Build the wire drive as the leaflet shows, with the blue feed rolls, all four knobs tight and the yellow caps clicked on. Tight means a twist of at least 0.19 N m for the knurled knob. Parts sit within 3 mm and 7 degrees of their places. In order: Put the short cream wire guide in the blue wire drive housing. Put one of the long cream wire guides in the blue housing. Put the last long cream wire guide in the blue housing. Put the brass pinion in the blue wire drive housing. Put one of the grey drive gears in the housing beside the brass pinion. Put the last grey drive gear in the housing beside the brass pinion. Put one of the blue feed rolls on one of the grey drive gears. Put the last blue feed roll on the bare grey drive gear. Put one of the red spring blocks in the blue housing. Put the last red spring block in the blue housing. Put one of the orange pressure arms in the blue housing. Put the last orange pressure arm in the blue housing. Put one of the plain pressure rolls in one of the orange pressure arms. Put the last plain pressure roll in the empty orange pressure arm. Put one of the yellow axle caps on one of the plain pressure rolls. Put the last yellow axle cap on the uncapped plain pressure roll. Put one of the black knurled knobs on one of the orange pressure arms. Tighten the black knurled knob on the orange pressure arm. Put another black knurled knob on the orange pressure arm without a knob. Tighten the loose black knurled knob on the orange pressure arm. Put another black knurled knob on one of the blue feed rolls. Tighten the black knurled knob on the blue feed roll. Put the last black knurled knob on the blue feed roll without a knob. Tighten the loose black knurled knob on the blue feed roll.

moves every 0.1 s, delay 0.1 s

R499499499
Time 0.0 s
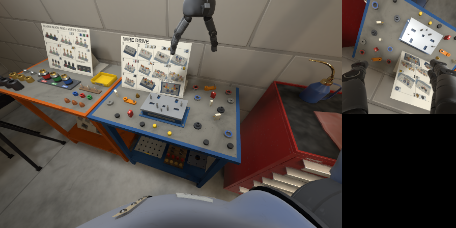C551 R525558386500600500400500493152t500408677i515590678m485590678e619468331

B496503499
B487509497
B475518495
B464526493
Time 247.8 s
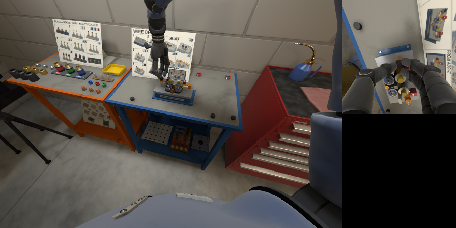C551 R486603407500600500545500589009t500483677i515515678m485515678e551452335

R499508499500501500500e516517518
R499507499500521500500e524524523
R499503499500535500500e523523520
R498502499500545500500
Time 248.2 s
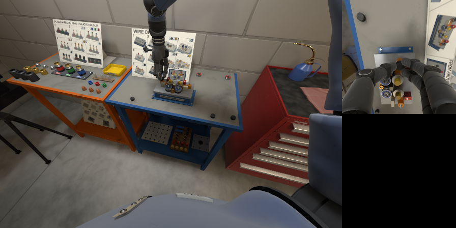C551 R486605407500600500535500594010t500483677i515515678m485515678e557457341

R497501499500551500500
R498502500500553499500
R499502500500554499500m500498500
R499502500500555500500e513520514
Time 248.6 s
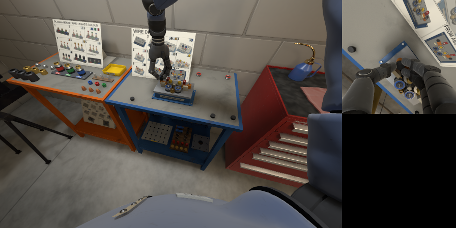C551 R485605407500600500585501552011t500483677i515516678m485517678e565465347

R499502500500555500500m500497500
R499501500500555500500t500501500
R499501501500554500500
R499501501500554500500e509520512
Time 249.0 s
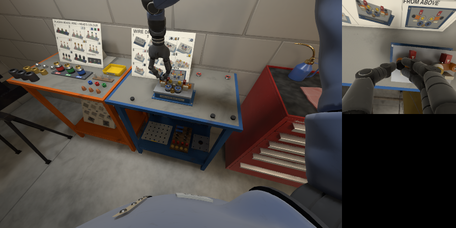C551 R486605408499600500594501467011t500482677i515516678m485517678e571472352

R499501500500553499500m500496499
R500500500500553499500
R501501500500552500500m500495499
R501501500500552500500e509519510
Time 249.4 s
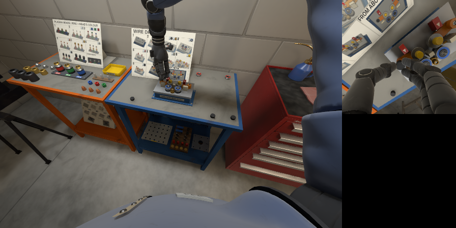C551 R486605408500600500545500411011t500483677i515516678m485517679e576480356

R501501499500552500500t500502500
R500501499500552499500m500494499
R500501499500552499500t500502499i500499500e506519508
R500501499500552500500m500494498
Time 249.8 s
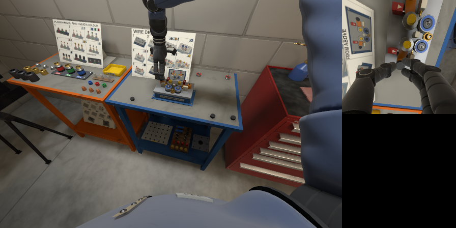C551 R487606408499600500472500404011t500483677i515516678m485517679e580487359

R500501499500553500500e506517507
R500500499500553499500i500498500
R499501499500552499500m500494498
R499501499500551500500i500498499e504516506
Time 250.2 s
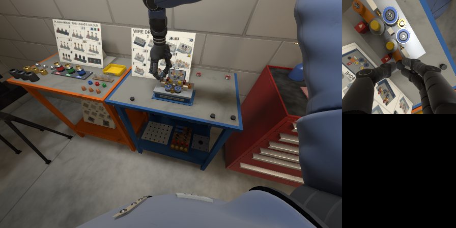C551 R487605408500600500414500449011t500483677i515516679m485516679e582493362

R500501499500550500500i500498499
R499501498500550499500m500495498
R499501499500550499500e502515506
R498501499500549500500
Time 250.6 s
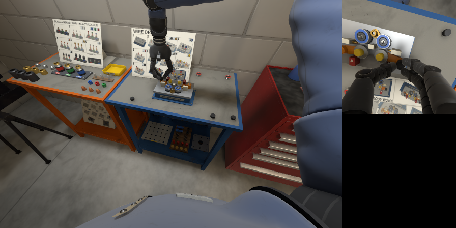C551 R487605407500600500401500510010t500483677i515516678m485515678e584499364

R498501498500547500500e502514505
R498501498500546500500t500503499e497498500
R498501498500545499500t500504499e491476492
R498499498501541499500m500497499e488466488
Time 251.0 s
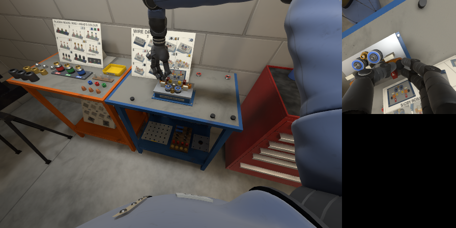C551 R487606407500600500430500571010t500482677i515515678m485514678e585502365

R498495498501531500500e492472489
R498492498500520501500e497486494
Rt500504499i500499500m500498499e500498499
R500497499500503500500t500501500i500501500
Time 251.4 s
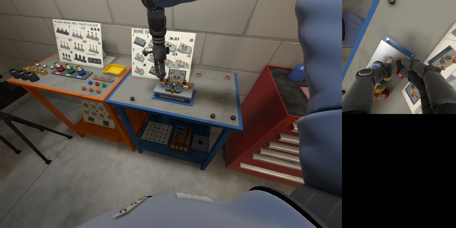C551 R486604406500600500477500597007t500484676i515515678m485514677e582490360

Rt500498501m500499500
Rm500502501
hold
R499499499500499500500t500499500m500502501
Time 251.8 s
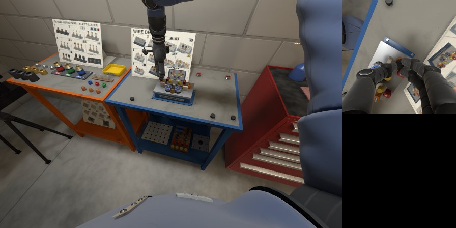C551 R486604406500600500480500598007t500484677i515515678m485513677e582490360

R499498499500490500500
R500496499500477500500m500501500
R500495499500464500500e496489495
R500497499500455500500e494486494
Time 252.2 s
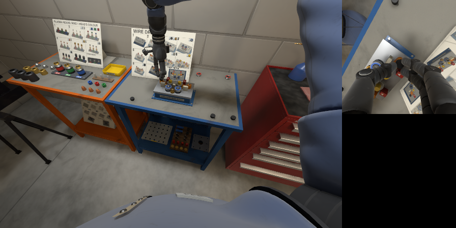C551 R486603406500600500464500593009t500483677i515516678m485515678e581489359

R500498499500450500500
R500498499500449500500e493487494
R499499500500449500500
R499498501501450500500e491486493
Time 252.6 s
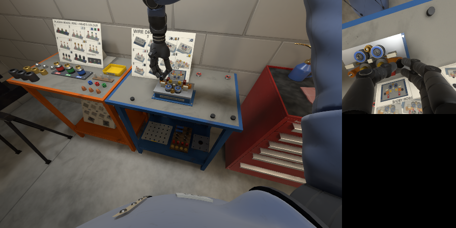C551 R487603406500600500412500548009t500483677i515516678m485515678e579482356

R500499501500450500500
R500498501500449500500e490485492
R499498501500449500500
R498497500500448500500e488484491
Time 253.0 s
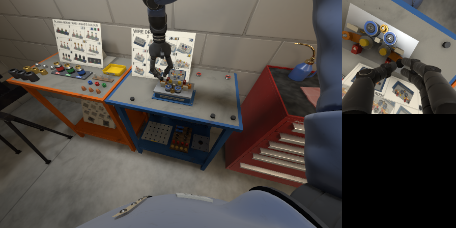C551 R487603407500600500401500486009t500483677i515516678m485515678e575475353

R498499500500448500500
R498499500501447500500e486485491
R498499500500447501500
R498498499500447501500e484485490
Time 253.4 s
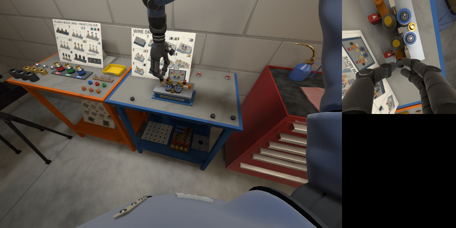C551 R487603408500600500447500415009t500483677i515516678m485515678e569468349

R498499498500447500500
R497498498501447500500
R497499498501447500500e482487490
R498499498500447500500
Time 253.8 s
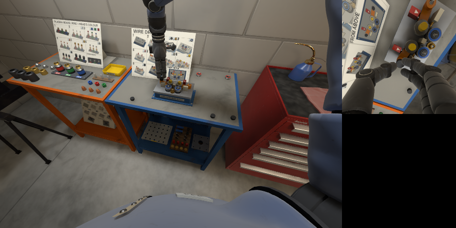C551 R486603408500600500512500401009t500483677i515516678m485515678e562461344

R498499498500447500500e480487489
R498498498500448501500
R498498498500450501500
R499499498500451500500
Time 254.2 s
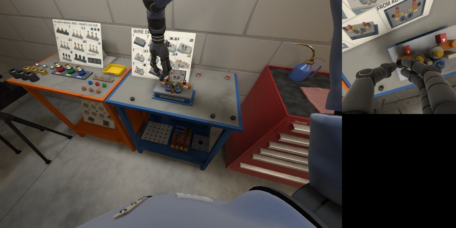C551 R486603407500600500584500446009t500483677i515516678m485515678e554455338

R499499498500451500500e490498496
R499499497500452500500e499502500
R500499498500452500500e502502502
R500499498500451500500e501501502
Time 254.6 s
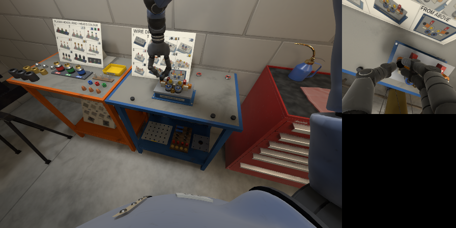C551 R486603407500600499600500506009t500483677i515516678m485515678e550452336

R500498497500451500500e501502502
R500498497500452500500e501502502
R500499498500454500500e501502503
R500501499500459500500e500504504
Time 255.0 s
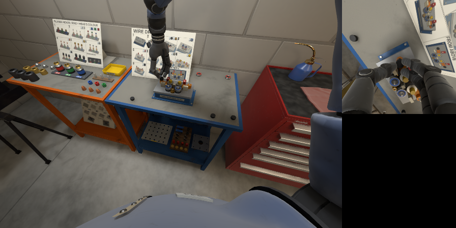C551 R486603406500600500565500576009t500483677i515516678m485515678e551452335

R500504499500470500500e503507507
R499506499500491500500e511514513
R498507499500511500500e522522522
R498505499500528500500e537535531
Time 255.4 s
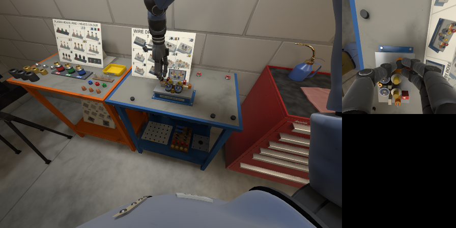C551 R486604406500600500530500596009t500483677i515516678m485515678e553454337

R498501499500539500500e541542534
R498501499500547500500
R498501500500552499500
R497501500500554499500
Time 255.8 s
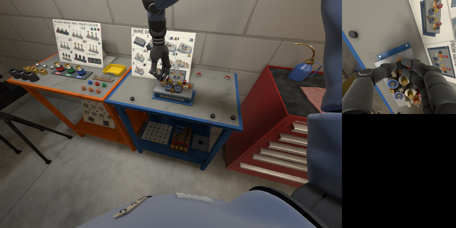C551 R485605406499600500573501569011t500483677i515515678m485516678e567467348

R497501500500554500500i500500501
R498501501500554500500m500498500
R499501501500554500500m500497500
R499501500500553500500
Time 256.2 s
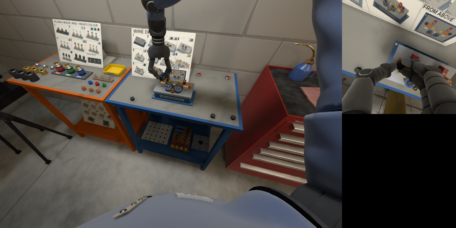C551 R485605407499600500600501498011t500483677i515516678m485517678e573476353

R499501500500552500500m500496500e507519510
R499501500500552499500m500496499
R499501500500551499500
R499501500500551500500t500501500m500496499
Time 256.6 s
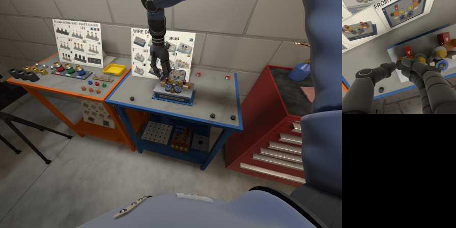C551 R486605408500600500571500430011t500482677i515516679m485517679e577483357

R499501500500552500500t500502499i500499499m500495498e507519509
R499501500500552500500
R499501499500551500500e505516507
R500501498500551500500
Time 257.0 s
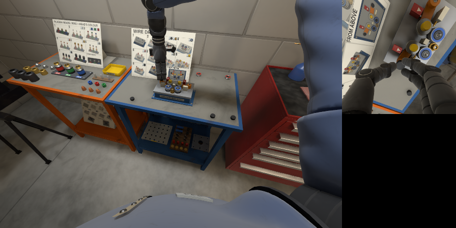C551 R486606408500600500505500400011t500483676i515516678m485516678e580490360

R500501499500552500500i500498500
R500500499500551500500e503514506
R499500499500548499500e496494498
R499501499500544499500t500502500m500495499e491482493
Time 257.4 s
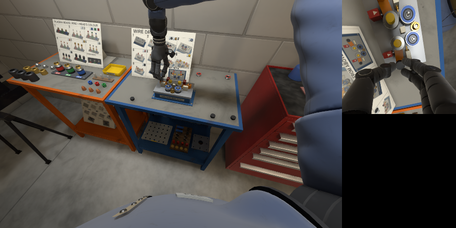C551 R487606408499600500436499423011t500482676i515516678m485516678e583496362

R499500499500534500500
R500500499500523500500e501501500
R500501500500513500500
Rt500504499
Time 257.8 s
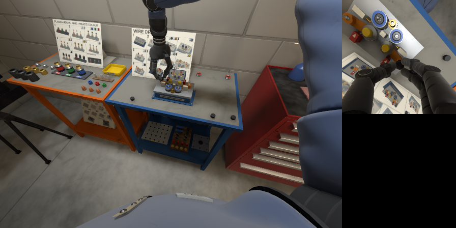C551 R487605407500600500407500462011t500482677i515515678m485516678e582491361

hold
Rm500495498
Rt500501499i500503500m500498498
Rt500497499i500508500m500502498
Rt500496499i500509500m500503499
Rt500495499i500509500m500504499
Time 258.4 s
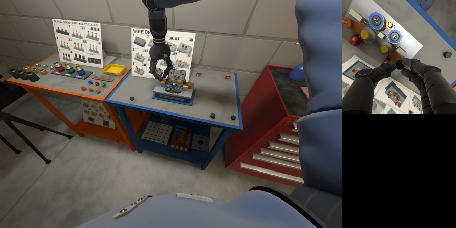C551 R487605407500600500406500466012t500482677i515516677m485517678e582491361

hold
Rt500498500i500500501m500503500
Rt500500501i500498500m500502501
R499501499t500500501i500497500
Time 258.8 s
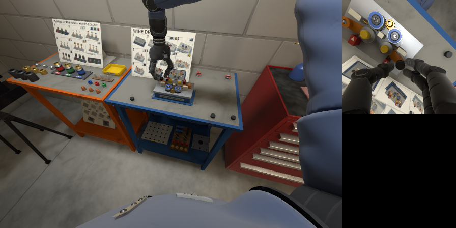C551 R487606407500600500406500466023t500477676i515525678m485521677e582491360

R499503499t500502501i500497500m500499501
R499503499t500505500i500495500m500496501
Rt500505500
Rt500505500i500499500m500495500
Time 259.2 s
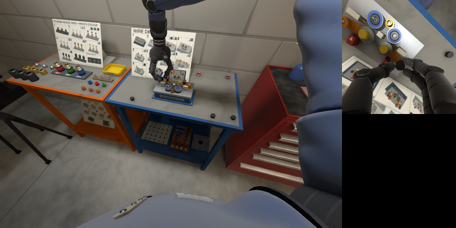C551 R487607407500600500406500466018t500480677i515521678m485520678e582492361

R499499499500501500500t500500499i500501500m500494500
R499499499500508500500m500498500e499500501
R499500498500517500500t500510496i500492497m500494497e495493498
R499499498501527500500t500518493i500485495m500489495e497495498
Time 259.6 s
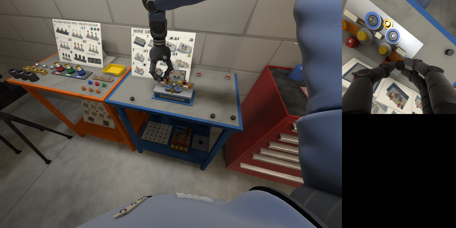C551 R487607407500600500404500471017t500480677i515521678m485517679e582492361

R499499497501533500500t500522491i500483494m500485493
R499498497500536500500t500524489i500482493m500486494e503510504
R499498497500537500500t500525488i500482493m500484493e498498500
R498498497500537500500e497496499
